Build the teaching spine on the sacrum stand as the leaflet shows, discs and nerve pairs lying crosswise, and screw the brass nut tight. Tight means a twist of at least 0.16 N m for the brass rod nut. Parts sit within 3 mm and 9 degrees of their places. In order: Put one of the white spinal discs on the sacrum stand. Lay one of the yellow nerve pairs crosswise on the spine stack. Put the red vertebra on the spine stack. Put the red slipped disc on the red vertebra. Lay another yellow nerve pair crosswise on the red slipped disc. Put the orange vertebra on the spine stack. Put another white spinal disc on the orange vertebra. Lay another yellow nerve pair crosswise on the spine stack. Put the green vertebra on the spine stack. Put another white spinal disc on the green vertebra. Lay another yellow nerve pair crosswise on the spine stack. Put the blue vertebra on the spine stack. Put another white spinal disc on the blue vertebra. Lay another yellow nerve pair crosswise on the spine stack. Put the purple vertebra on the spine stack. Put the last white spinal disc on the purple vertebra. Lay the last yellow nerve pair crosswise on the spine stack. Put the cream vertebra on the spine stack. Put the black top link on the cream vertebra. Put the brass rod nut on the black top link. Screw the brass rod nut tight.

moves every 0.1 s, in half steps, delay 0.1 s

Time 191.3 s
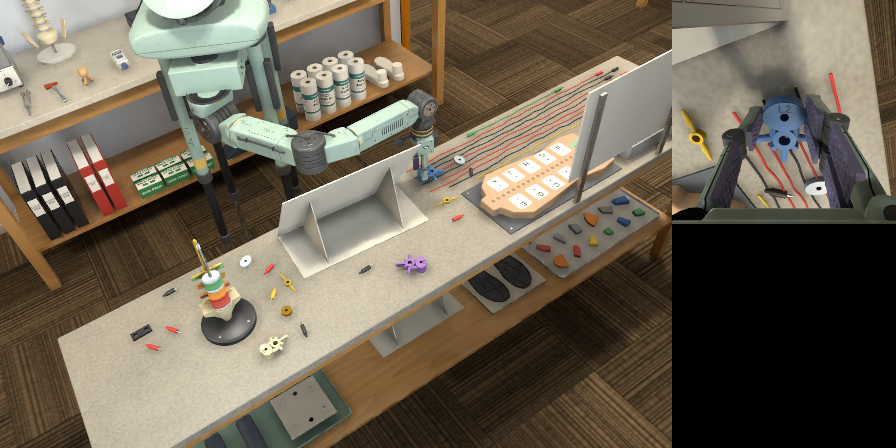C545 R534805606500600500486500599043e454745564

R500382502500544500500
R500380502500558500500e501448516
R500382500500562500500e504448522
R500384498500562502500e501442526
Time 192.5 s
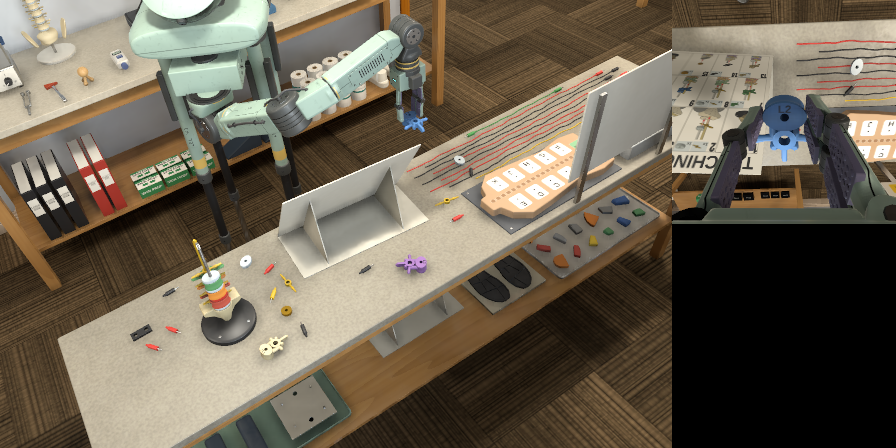C545 R520744594500600500592500538043e439714559

R415486421500562502500
R412488418500564502500
R413488422502562502500
R410488420502562502500
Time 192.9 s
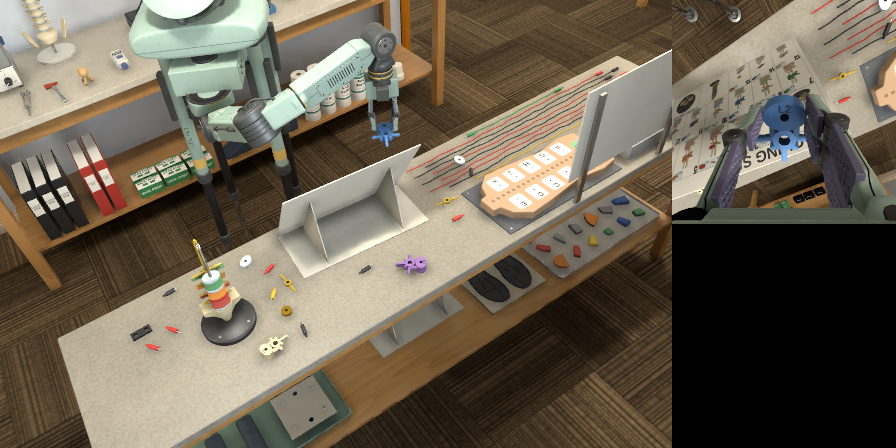C545 R501741577501600500600499491043e418710545

R412488420500560502500
R412488418500562502500
R414490419500562502500
R412488420500562502500
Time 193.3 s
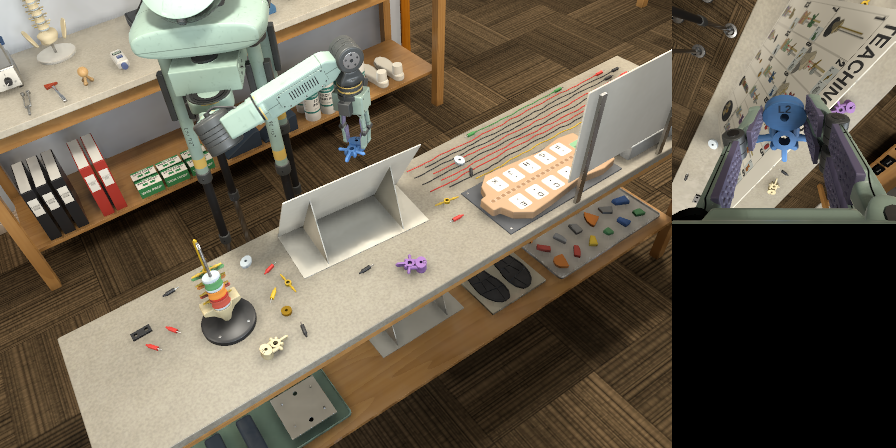C545 R481738559501600500585500447043e395708539

R412488420500562502500
R412488420500562502500
R412488418500562502500
R412488420500562500500
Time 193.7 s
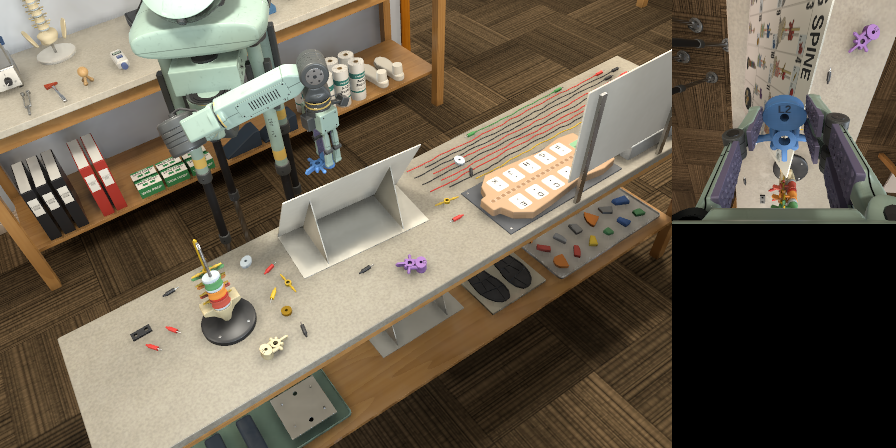C545 R462736542500600500551500414043e375706539

R412488420500562500500
R412488418500562502500
R412488418500562502500
R410488418498564502500
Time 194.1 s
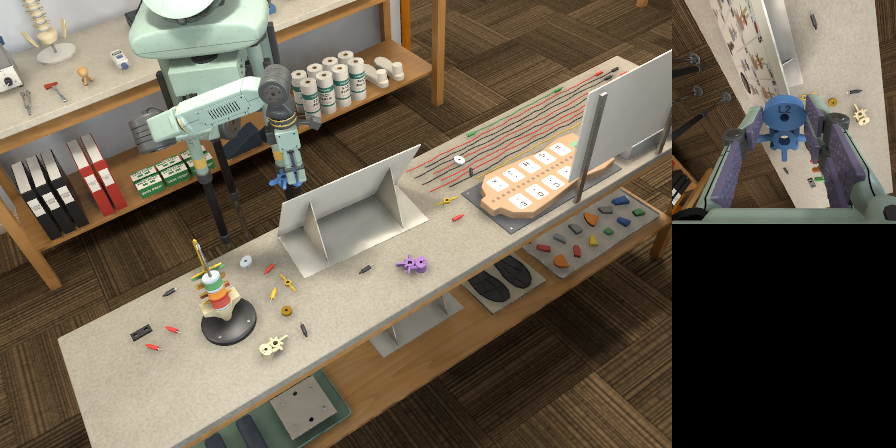C545 R443733525501600501507501400043e358704543

R413488422498562502500
R412488420498562500500
R414488419500560500500
R410488418500564500500
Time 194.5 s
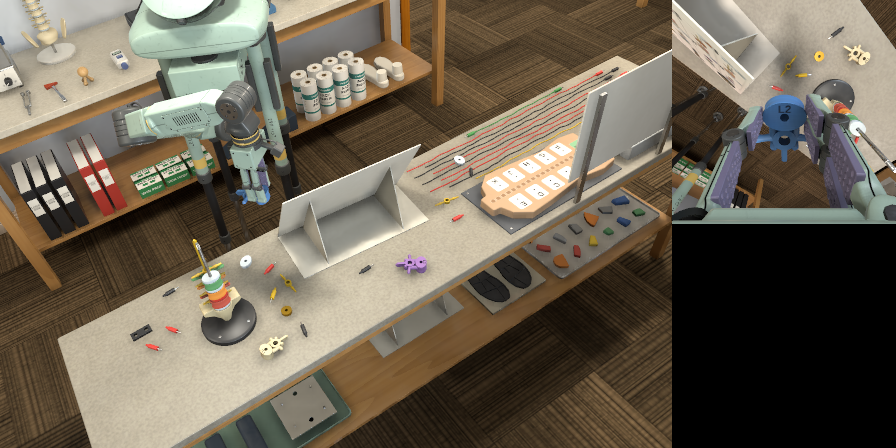C545 R423730507501600500460501408043e348703548

R413488422498562502500
R415488421498560502500
R419492424498550502500
R422500428498542500500
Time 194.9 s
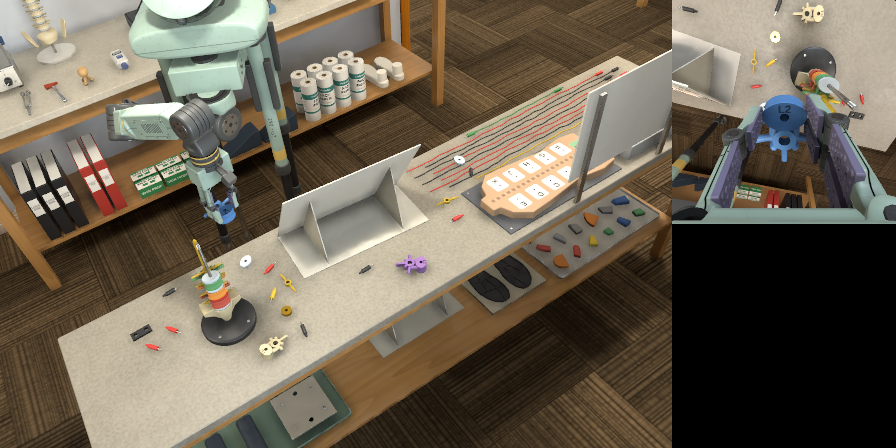C545 R404728490501600501424501436043e346702550

R440508445498524500500
R458514462
R482514479
R494512491
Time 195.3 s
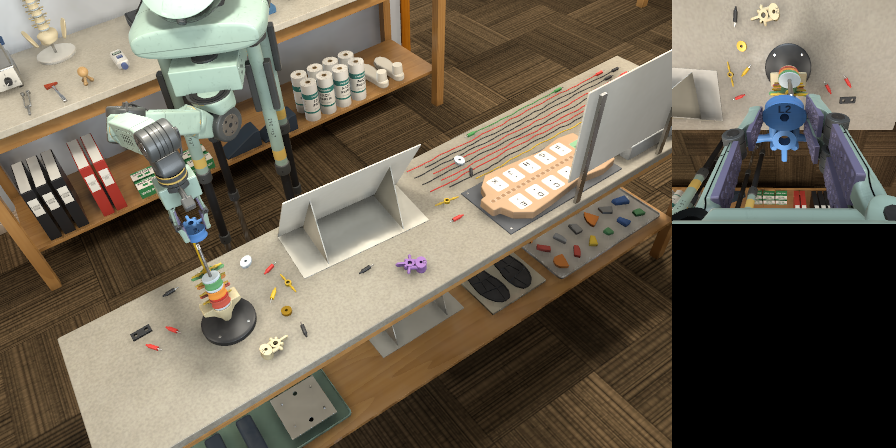C545 R392730480501600500415501448043e345704549

R500508498
R500508500
R502510500
R502510500
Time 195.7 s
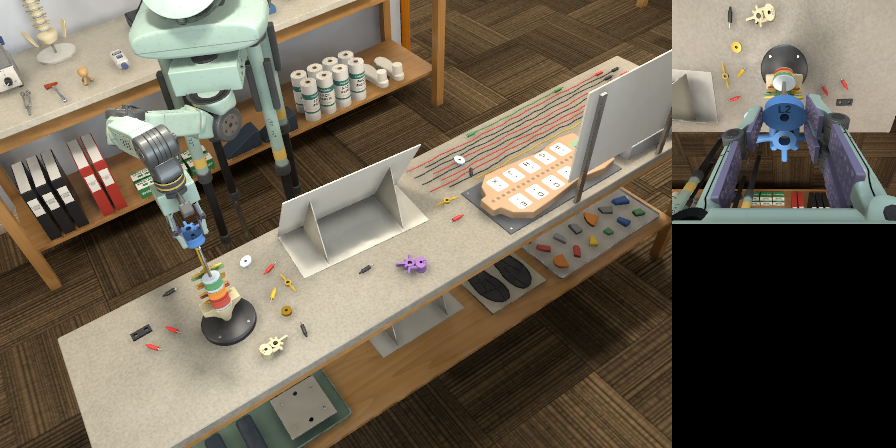C545 R392732479500600500415500447043e344705548

hold
hold
hold
R500508502
R498518502
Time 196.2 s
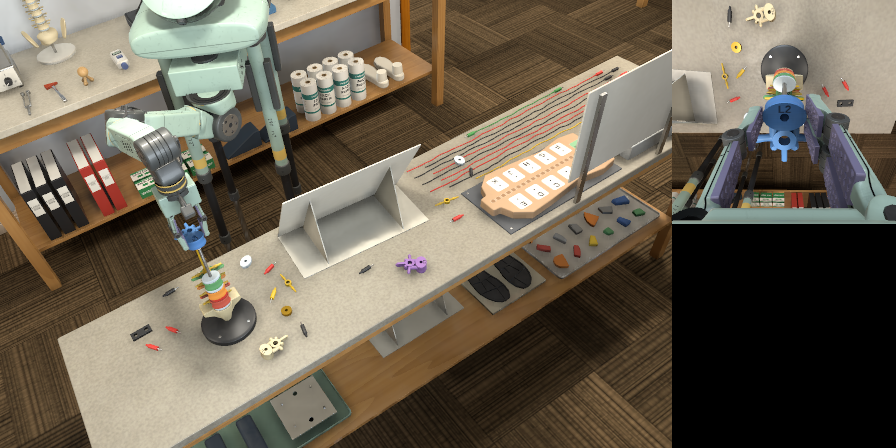C545 R392733479500600500415500447043e344705548

R498526500
R500532500
R500542500
R500552500
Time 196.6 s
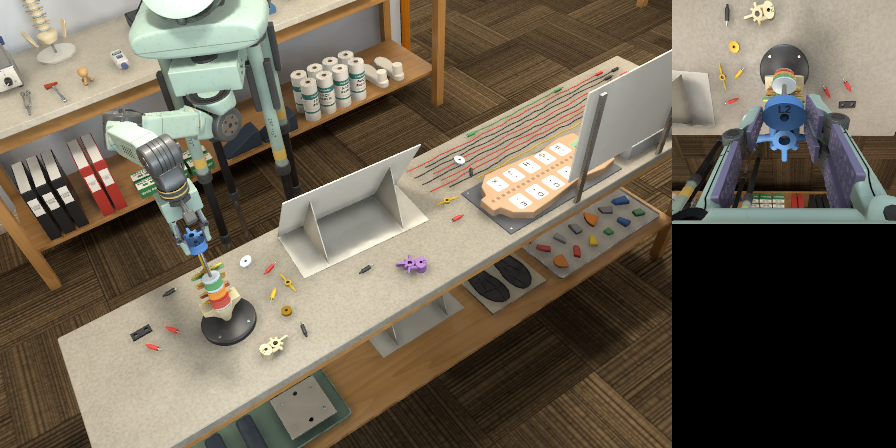C545 R392739479500600500415500447043e340708548

R500568500
R500582500
R500578500
R500560500
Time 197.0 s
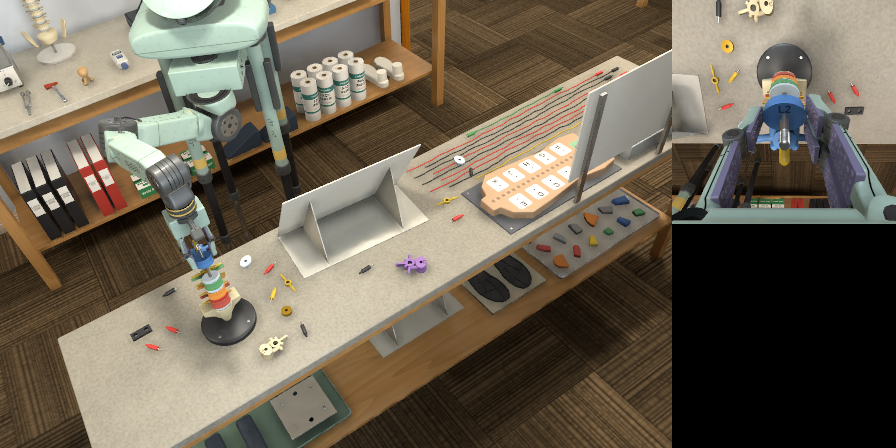C545 R392755479500600500415500447043e335715548

R500536500
R500520500
R500506500
hold
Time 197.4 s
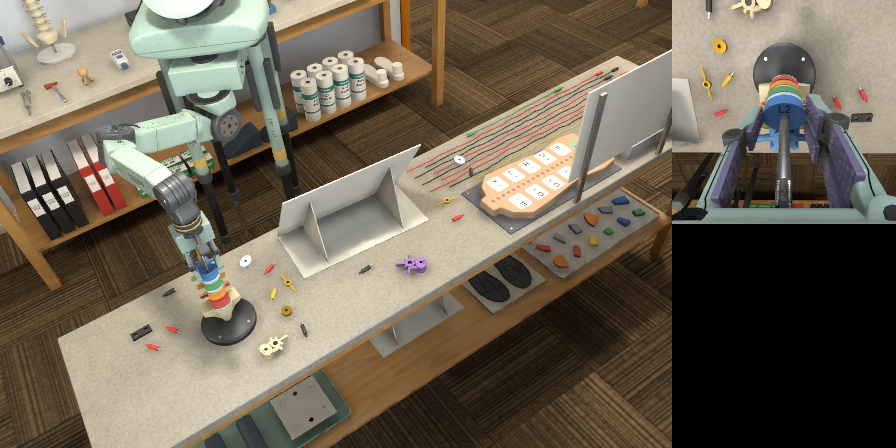C545 R392762479500600500415500447043e334717547

hold
R500502500500500500514
R500502500500500500512
hold
hold
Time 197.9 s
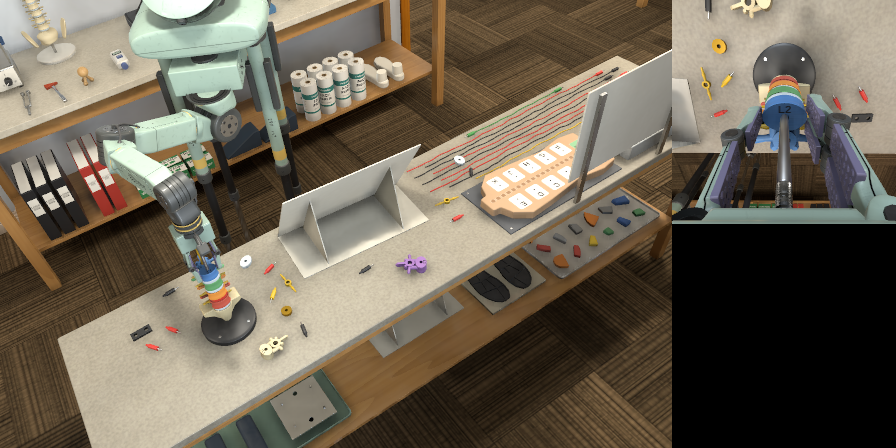C545 R392762479500600500415500447051e334717547

hold
hold
R499492504
R494478509
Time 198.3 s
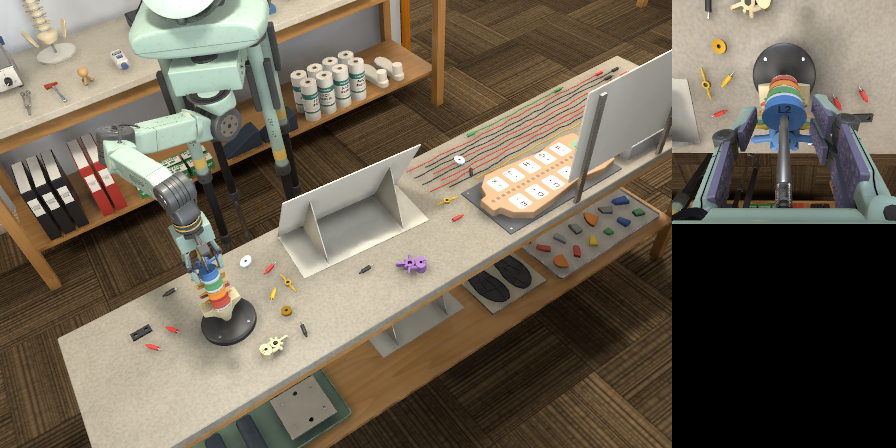C545 R391762480500600500415500447055e334717548

R480470531
R459472561
R450484586500498500500
R454500595502492500500
